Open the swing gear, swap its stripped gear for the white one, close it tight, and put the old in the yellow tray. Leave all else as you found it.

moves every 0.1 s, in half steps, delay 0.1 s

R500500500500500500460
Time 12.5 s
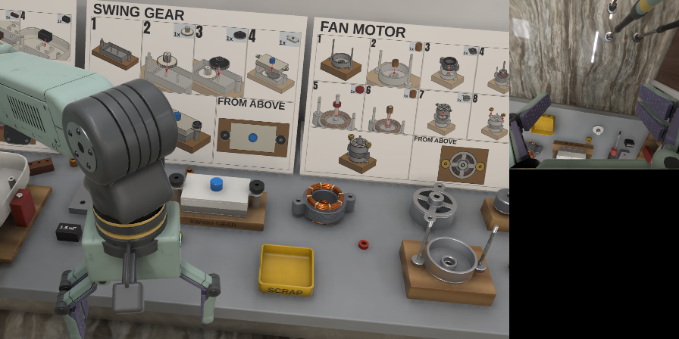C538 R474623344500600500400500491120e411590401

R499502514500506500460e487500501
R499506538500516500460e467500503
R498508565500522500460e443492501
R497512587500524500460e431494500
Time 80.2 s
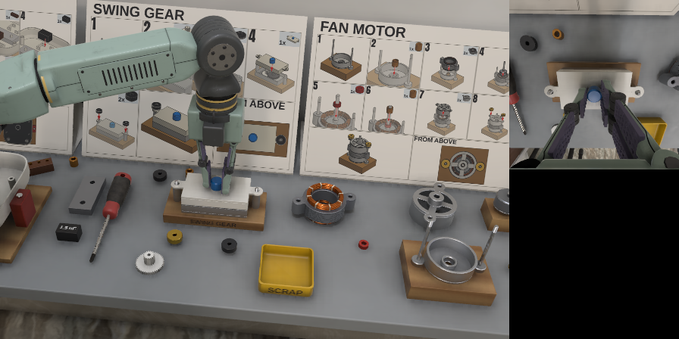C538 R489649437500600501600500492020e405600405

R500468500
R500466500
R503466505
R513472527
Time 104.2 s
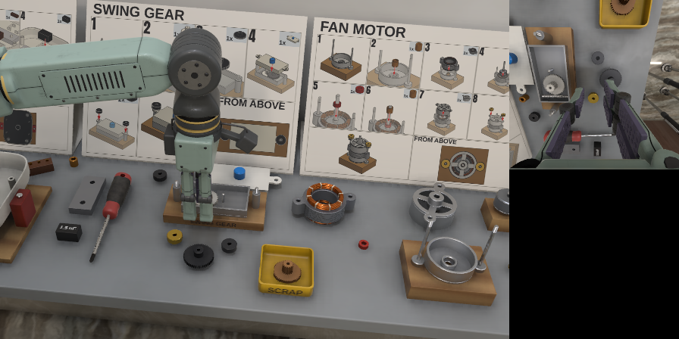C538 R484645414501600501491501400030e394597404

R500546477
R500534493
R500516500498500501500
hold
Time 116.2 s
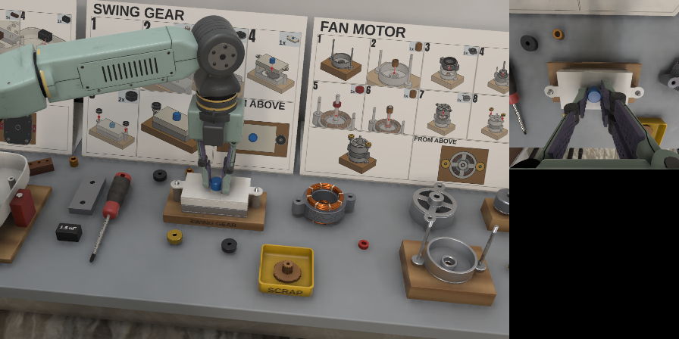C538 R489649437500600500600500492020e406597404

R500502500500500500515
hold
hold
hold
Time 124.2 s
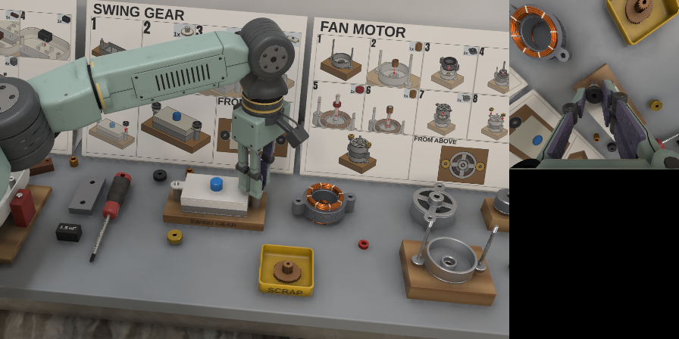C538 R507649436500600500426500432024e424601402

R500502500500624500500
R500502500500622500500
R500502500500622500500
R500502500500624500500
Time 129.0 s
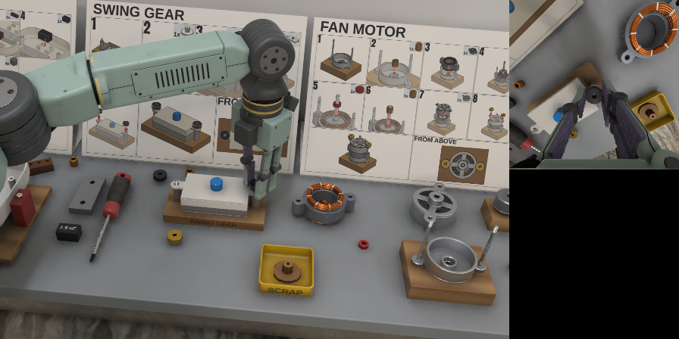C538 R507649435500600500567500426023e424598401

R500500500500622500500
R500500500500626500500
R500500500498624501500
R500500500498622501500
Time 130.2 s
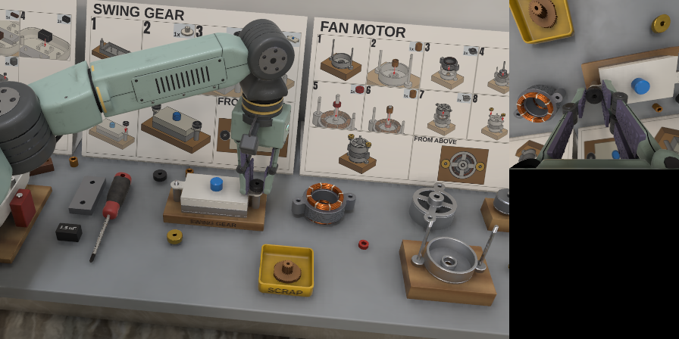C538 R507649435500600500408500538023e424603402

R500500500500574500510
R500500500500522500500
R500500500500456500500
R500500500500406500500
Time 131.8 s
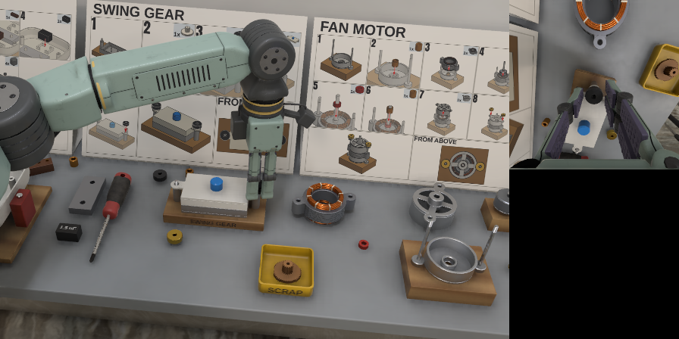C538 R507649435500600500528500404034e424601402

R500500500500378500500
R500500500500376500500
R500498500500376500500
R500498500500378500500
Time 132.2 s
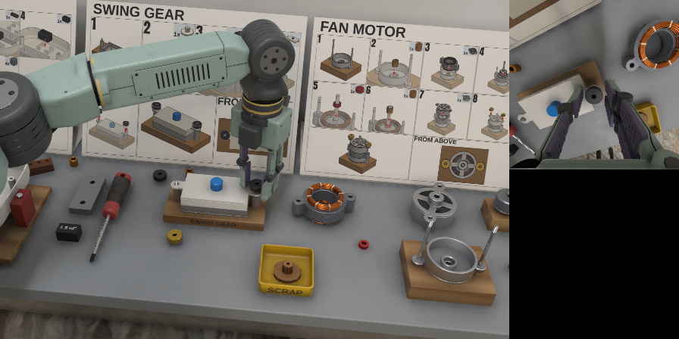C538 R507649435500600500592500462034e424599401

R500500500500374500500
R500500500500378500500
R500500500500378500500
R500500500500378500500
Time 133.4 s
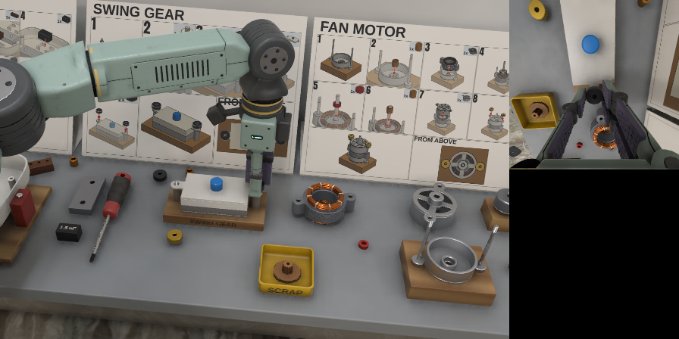C538 R507649435500600500516500599024e424593400

R501500502500550500500
R501500502500600500500
R501500502500622500500
R501500502500624500500
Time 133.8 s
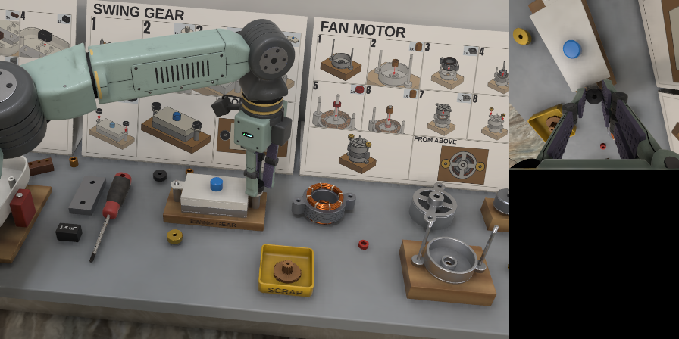C538 R507649435500600500558500582024e424595400

R500500500500624500500
R500500500500624500500
R500500500500626500500
R500500500500626500500
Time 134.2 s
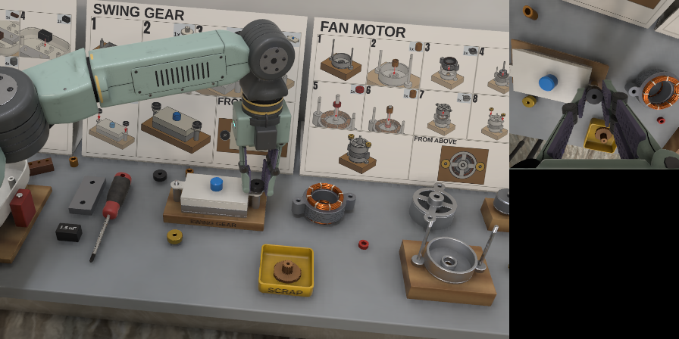C538 R507649436500600500600500505024e424597401

R500500500500622500500
R500500500500624500500
R500500500500622500500
R500500500500624500500
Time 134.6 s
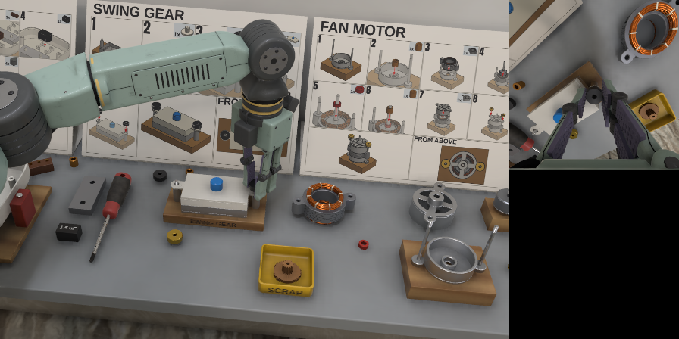C538 R507649436500600500567500425024e424599401

R500500500500622500500
R500500500500624500500
R500500500500622500500
R500500500500622500500
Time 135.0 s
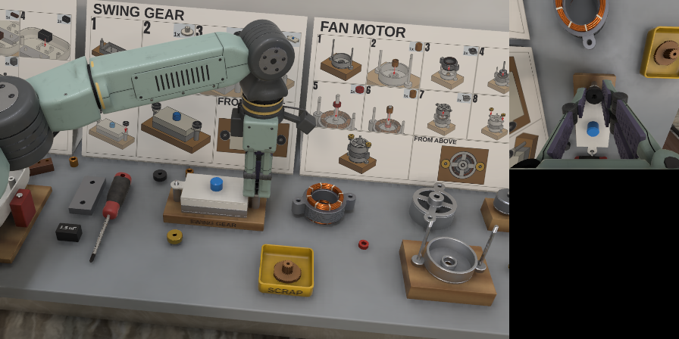C538 R507649436500600500484500401024e424601402

R500500500500626500500
R500500500500622500500
R500500500500624500500
R500500500500624500500
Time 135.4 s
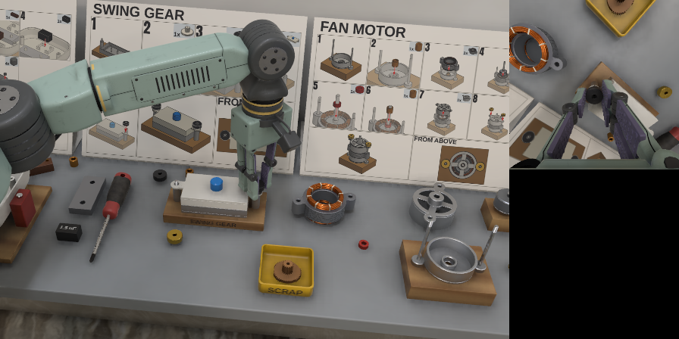C538 R507649435500600500412500452024e424602402

R500500500500622500500
R500500500500624500500
R500500500500624500500
R500500500500616500514
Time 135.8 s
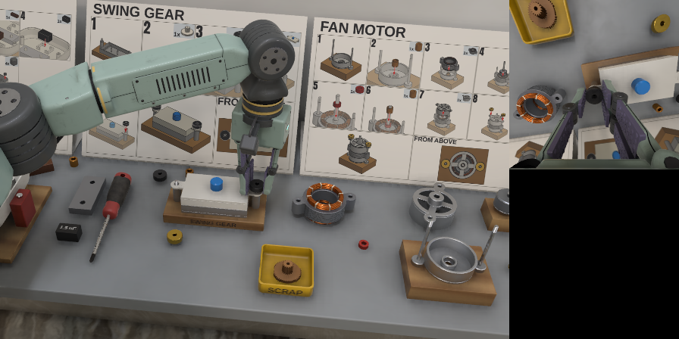C538 R507649435500600500408500538024e424603402

R501500502500574500510
R501500502500522500500
R500500500500456500500
R499500498500404500500
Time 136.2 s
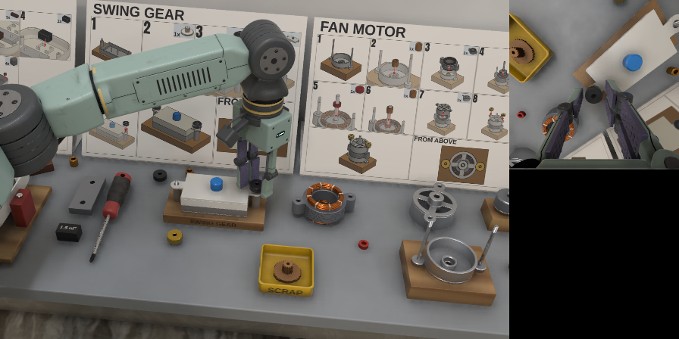C538 R507649436500600500430500571034e425604402

R500500500500380500500
R500500500500378500500
R500500500500378500500
R500500500500376500500
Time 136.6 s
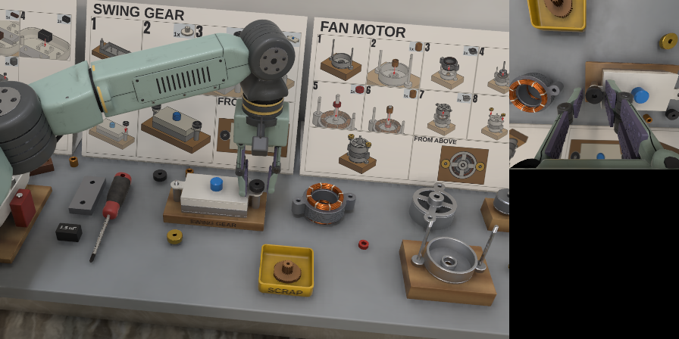C538 R507649435500600500400500494034e424603402

R500500500500376500500
R500500500500378500500e500500500
R500500500500378500500
R500500500500378500500
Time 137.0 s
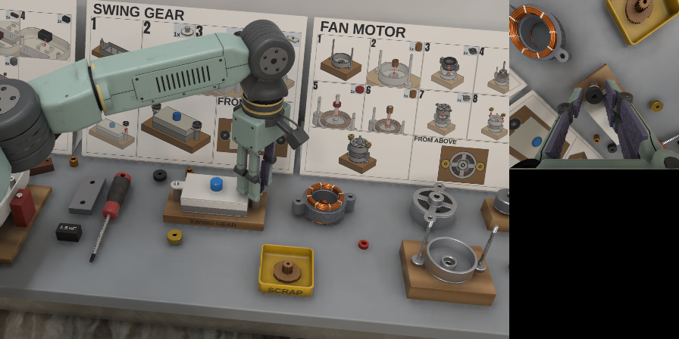C538 R507649435500600500443500418034e424602402

R500500500500378500500
R500500500500376500500
R500500500500376500500
R498500501500376500500
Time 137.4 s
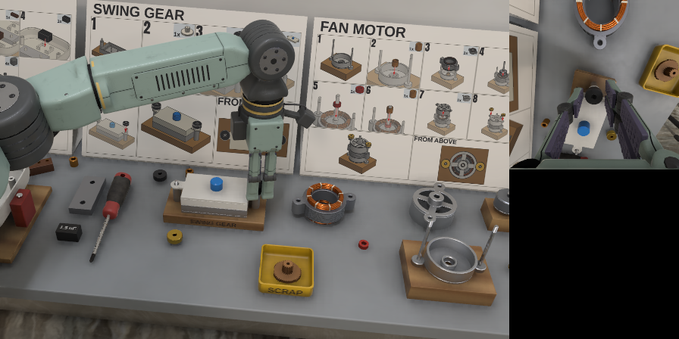C538 R507649435500600500528500404034e424600402

R498500501500376500500
R500498500500376500500
R502498499500376500500
R500500500500378500500
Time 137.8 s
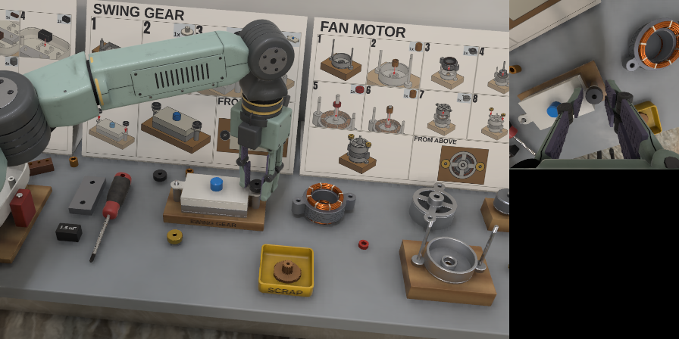C538 R507649436500600500592500461034e424598401

R500500500500376500500
R500500500500376500500
R500500500500378500500
R500500500500378500500
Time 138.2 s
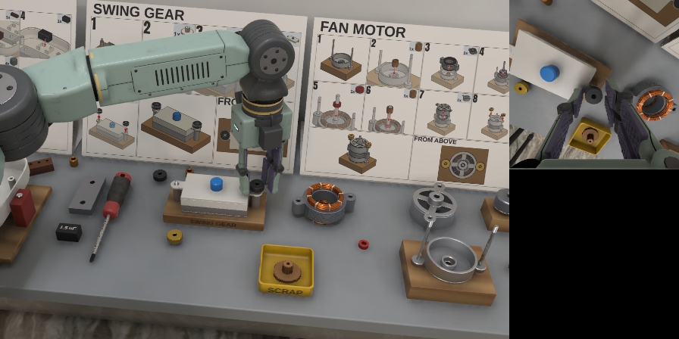C538 R507649436500600500588500548034e424596401

R500500500500376500500
R500500500500386500481
R500500500500424500500
R500500500500470500500
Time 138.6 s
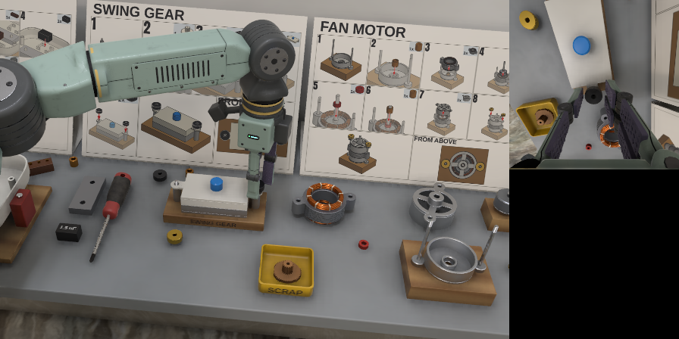C538 R507649436500600500522500597031e424593400

hold
R500500500500500500500
hold
hold
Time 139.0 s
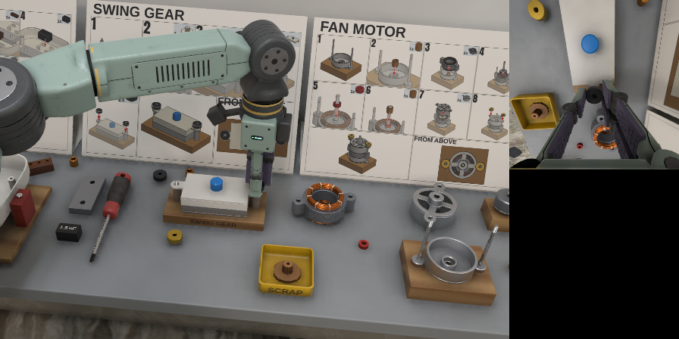C538 R507649435500600500516500599024e424593400

hold
hold
R501500502500550500500
R501500502500600500500
R501500502500620500500
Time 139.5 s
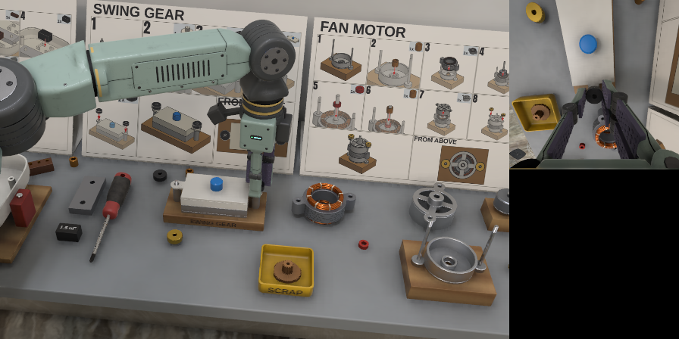C538 R507649435500600500529500596023e424593400

R501500502500624500500
R501500502500624500500
R501500502500624500500
R501500502500624500500
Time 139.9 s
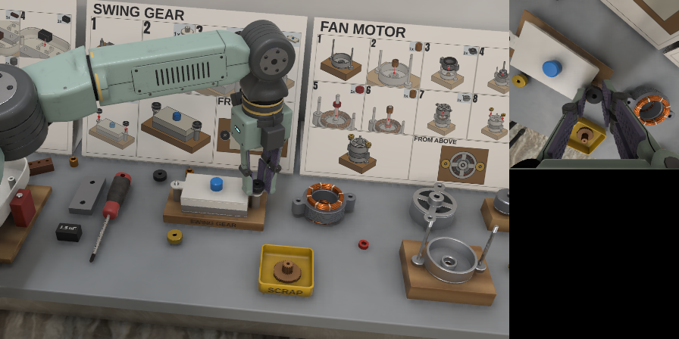C538 R507649435500600500592500538023e424596401

R501500502500624500500
R501500502500624500500
R501500502500626500500
R501500502500624500500
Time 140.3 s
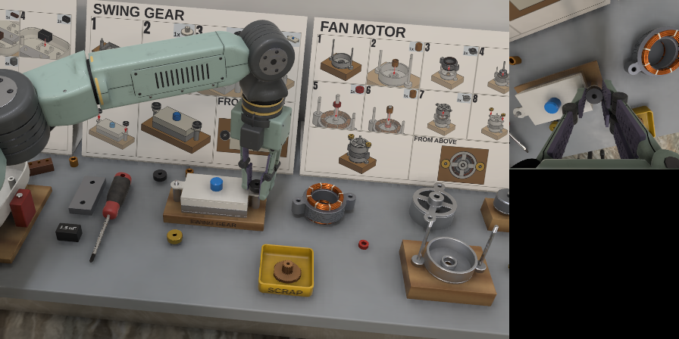C538 R507649435500600500587500451023e424598401

R500500500500624500500
R500500500500626500500
R500500500500624500500
R500500500498624501500
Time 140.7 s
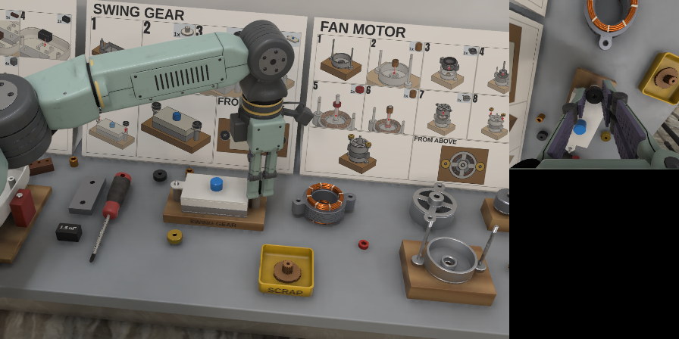C538 R507649435500600500516500401023e424600402

R500500500500624500500
R500500500500626500500
R500500500500622500500
R500500500500622500500
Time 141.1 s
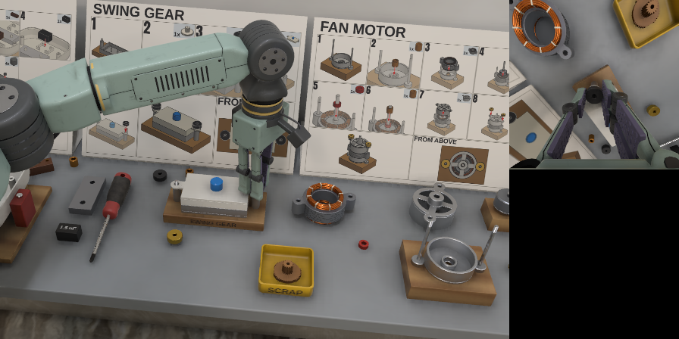C538 R507649436500600500432500426023e424602402

R500500500500624500500
R500500500500622500500
R500500500500622500500
R500500500500626500500
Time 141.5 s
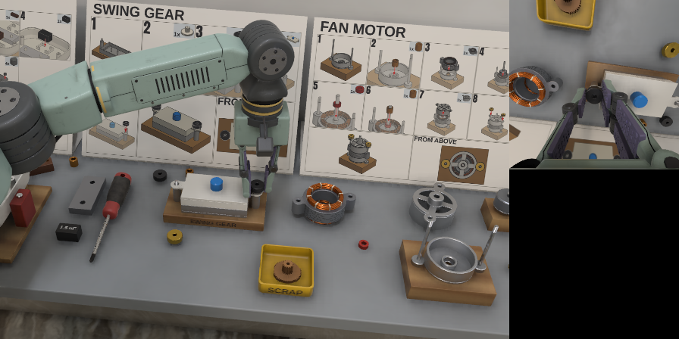C538 R507649435500600500400500505023e424603402

R500500500500614500514
R500500500500574500510
R500500500500522500500
R500500500500456500500
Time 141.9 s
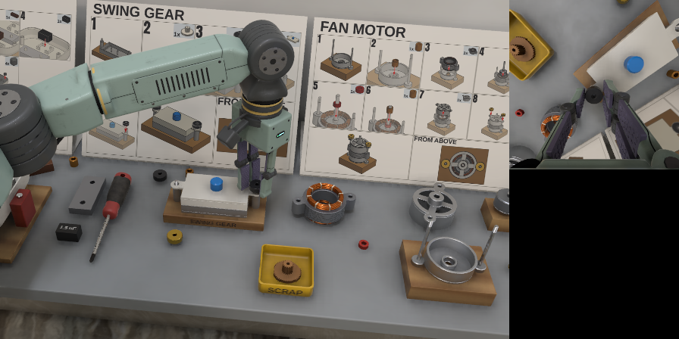C538 R507649436500600500432500573031e424604402

R500500500500406500500
R500500500500380500500
R500500500500376500500
R500500500500376500500e503500501
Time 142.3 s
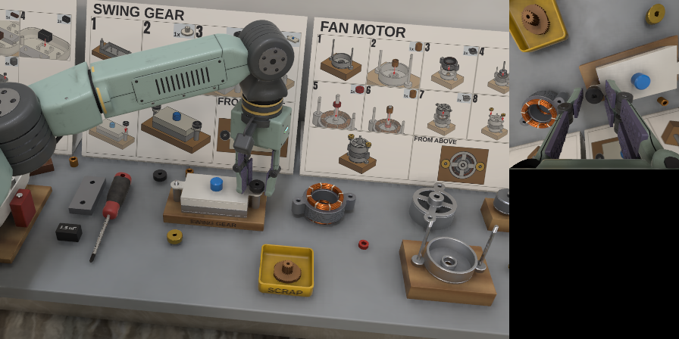C538 R507649435500600500404500528034e424603402

R500500500500378500500
R500500500500378500500
R500500500500376500500
R500500500500380500500
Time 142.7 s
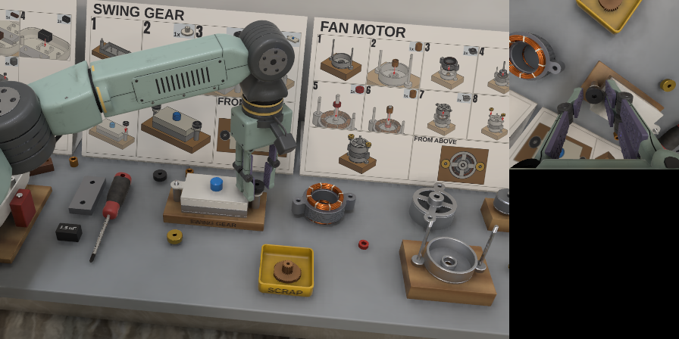C538 R507649436500600500419500441034e424602402

R500500500500376500500
R500500500500376500500
R500500500500376500500
R500500500500378500500
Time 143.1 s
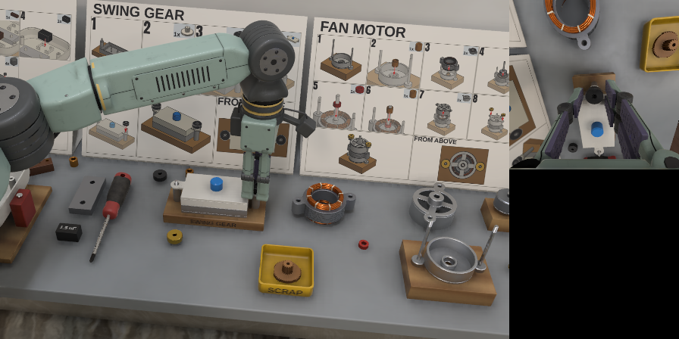C538 R507649436500600500495500400034e424601402

R500500500500376500500
R500500500500378500500
R500500500500378500500
R500500500500374500500
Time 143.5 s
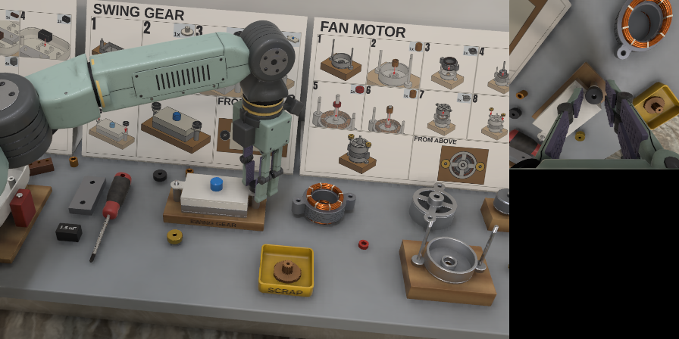C538 R507650435500600500574500432034e424599401

R500500500500376500500
R500500500500378500500
R500500500500378500500
R500498500500376500500e500496500
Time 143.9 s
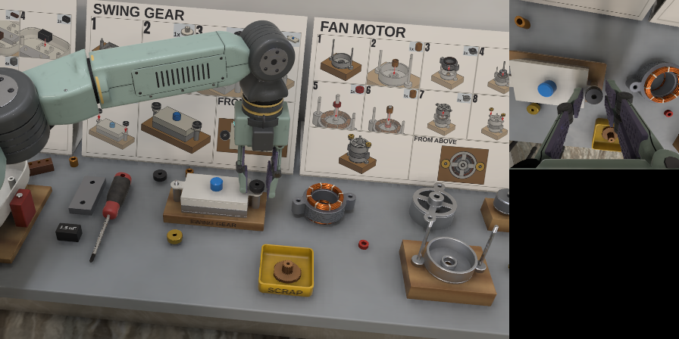C538 R507650436500600500599500516034e424597401

R500498500500376500500
R500500500500376500500
R500500500500384500477
R500500500500426500500
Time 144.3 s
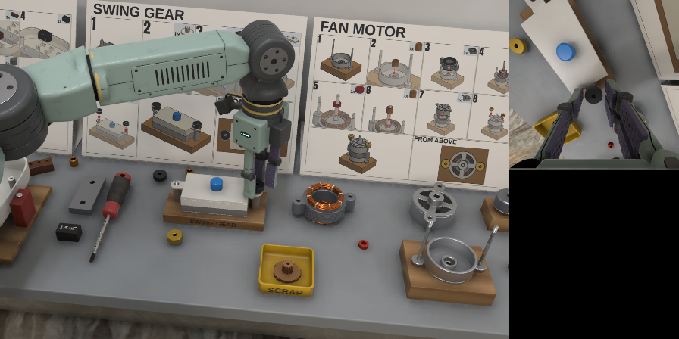C538 R507649436500600500549500587034e424595401

R500500500500468500500
hold
hold
hold
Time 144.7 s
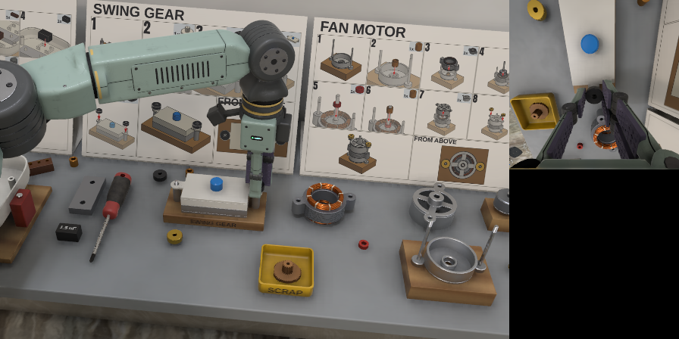C538 R507649435500600500517500599024e424594400

hold
R500500500500548500500
R500500500500596500500
R501500502500616500500
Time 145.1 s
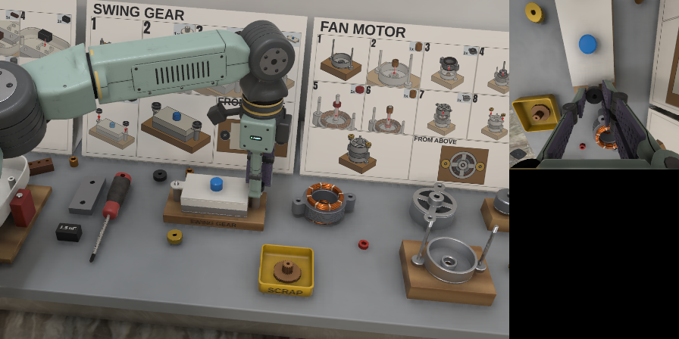C538 R507649435500600500529500596023e424595400

R501500502500618500500
R501500502500620500500
R501500502500620500500
R500500500500620500500
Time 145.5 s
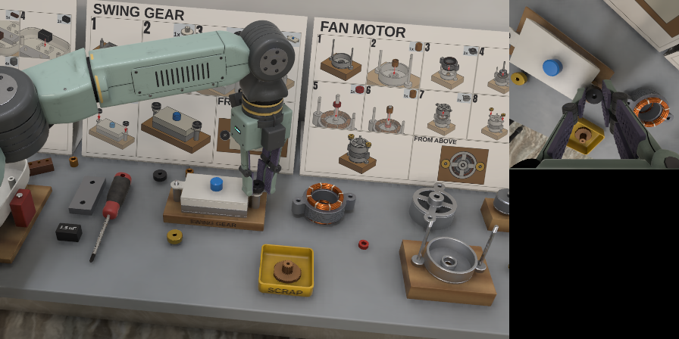C538 R507649435500600500591500541023e424597401

R500500500500620500500
R500500500500620500500
R500500500500620500500
R500500500500620500500
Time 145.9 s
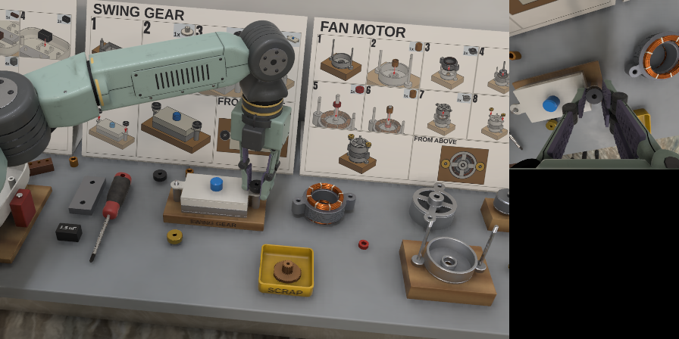C538 R507650435500600500590500457023e424599401

R500500500500620500500
R500500500500618500500
R500500500500620500500
R500500500500620500500
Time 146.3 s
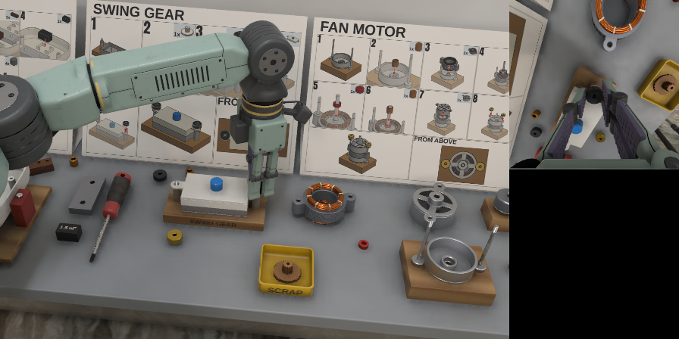C538 R507650436500600500526500404023e424600402

R500500500500620500500
R500500500500620500500
R500500500500620500500
R500500500500618500500
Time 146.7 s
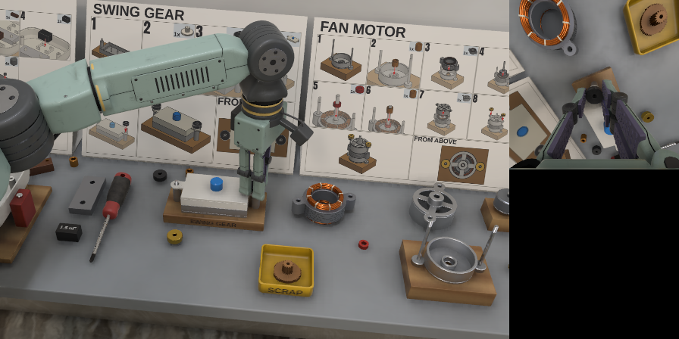C538 R507650436500600500443500418023e424602402

R500500500500618500500
R500500500500614500500
R500500500500608500500
R500500500500596500500
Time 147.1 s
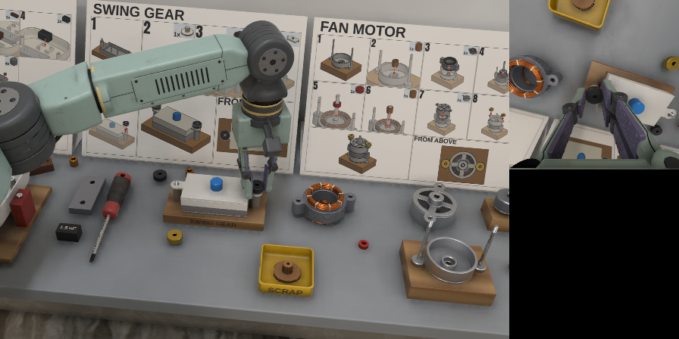C538 R507650435500600500401500488023e424603402

R500500500500588500500
R500500500500578500500
R500500500500564500500
R501500502500540500500
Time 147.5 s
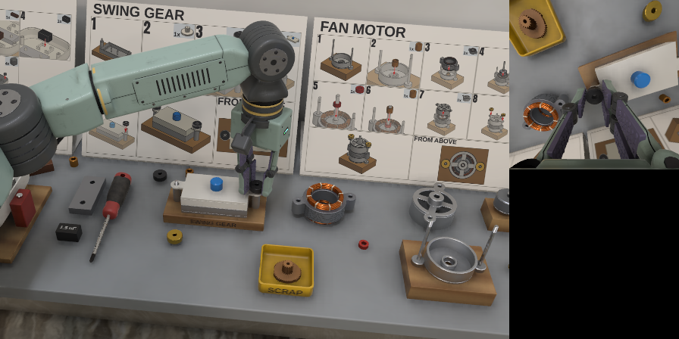C538 R507650435500600500413500549024e424604402

hold
hold
hold
R501500502502520499500
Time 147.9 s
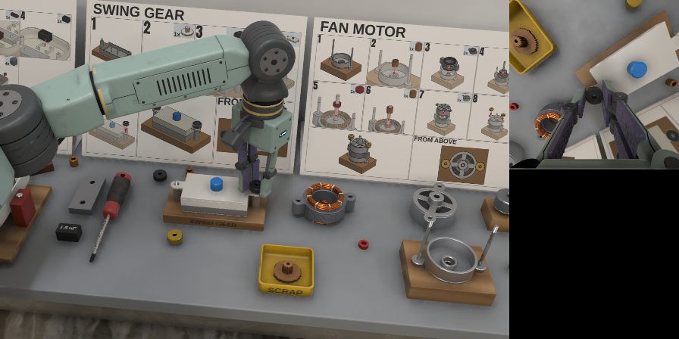C538 R507650435500600499422500563023e425604402

R501500502502540499500
R501500502500548500500
R501500502500546500500
R500500500502530499500
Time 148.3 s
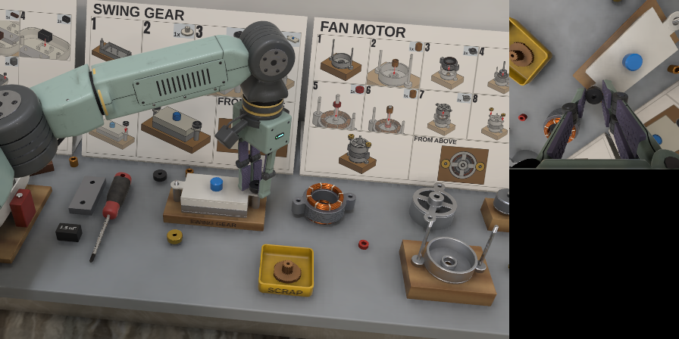C538 R507650435500600500438500578024e425604402

hold
hold
R501498502500502500514
R501498502500502500513
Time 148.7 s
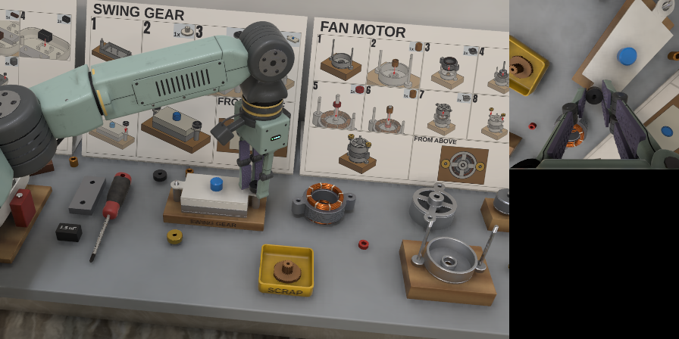C538 R507650435500600500448500585023e424604403

hold
hold
hold
hold
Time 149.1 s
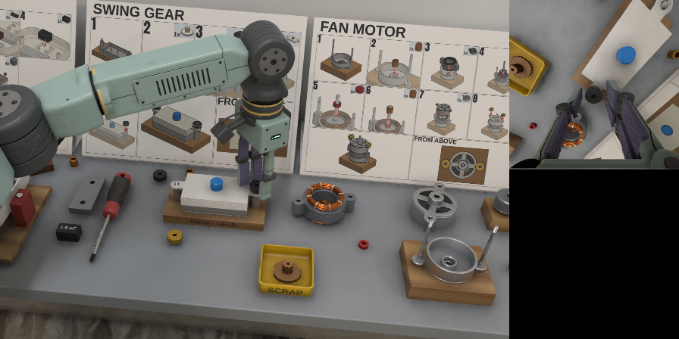C538 R507650436500600500448500586036e424604402

R500498500
R500488500
R497474502500492500503
R483466507500452500500
R465468515500408500500
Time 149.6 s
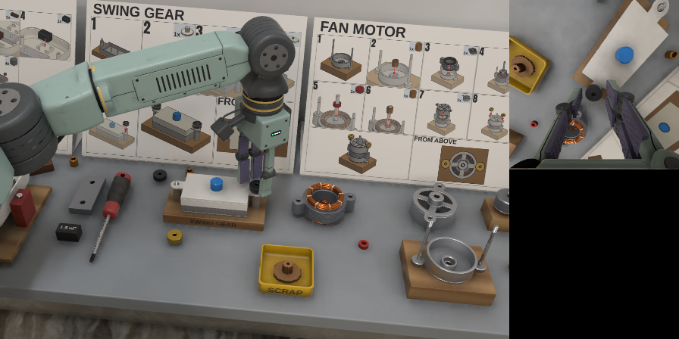C538 R507647436500600500447500585037e424603402

R444482527500386500500
R429492536500378500500
R422500538499380498500
R421500539500380500500e438502508
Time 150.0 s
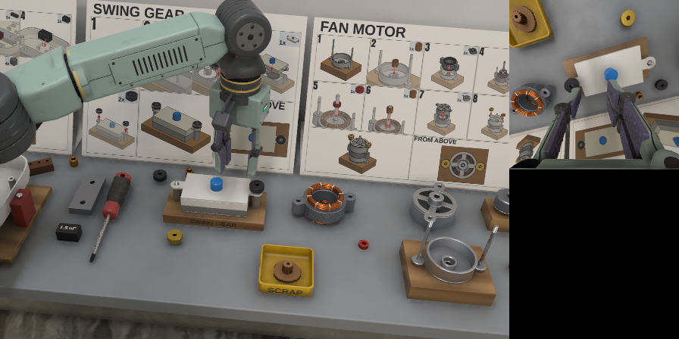C538 R496642441500600501403500525040e416599403

R421500539498380501500
R422500538498380501500
R421500539500378500500
R422502538500380500500
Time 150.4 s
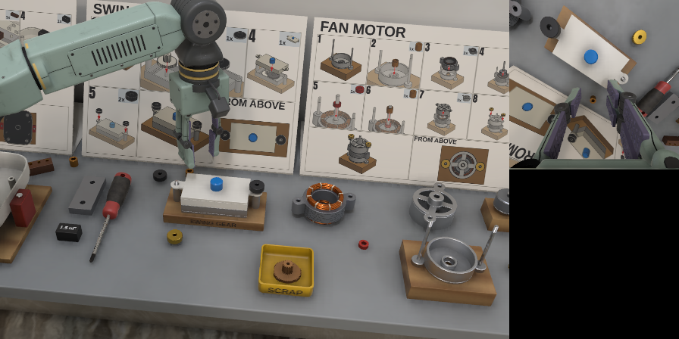C538 R480642449500600500419500442039e403599405

R426512536500380500500
R434528533500380500500
R457550522500380500500
R480564509500380500500
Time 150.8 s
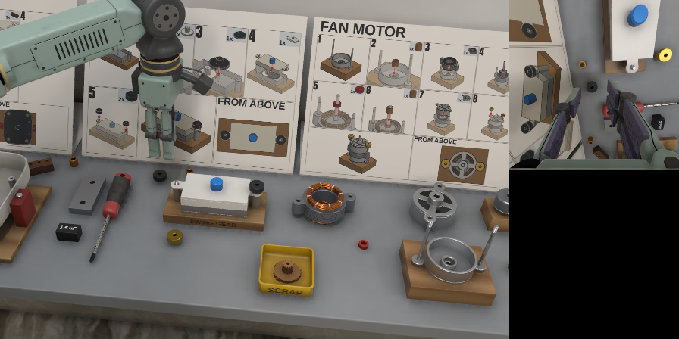C538 R464645457500600500493500400039e392599404

R495558503500380500500
R498538501500390500500
R500518500500428500500
hold
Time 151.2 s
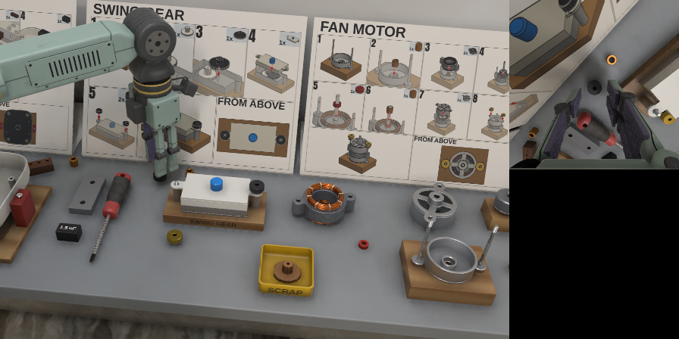C538 R462656458500600500570500429040e389602405

hold
hold
R502510499
R502522499
